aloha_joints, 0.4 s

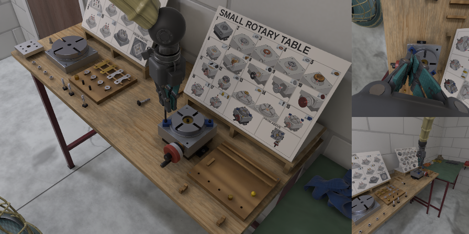R joints 140 -3 -37 106 -144 48 -126, 663 -504 1044, 0 0 -100, 95 -32 -1, 4. Torso joints 655. Base. Camera 181 -946 1650, 53 45 -71, 65 -76 0
[2.435, -0.057, -0.652, 1.847, -2.520, 0.831, -2.193, 0.04, 0.655, 0.000, 0.000, 0.000]

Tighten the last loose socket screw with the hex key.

[2.432, -0.055, -0.650, 1.847, -2.518, 0.828, -2.194, 0.00, 0.655, 0.000, 0.000, 0.000]
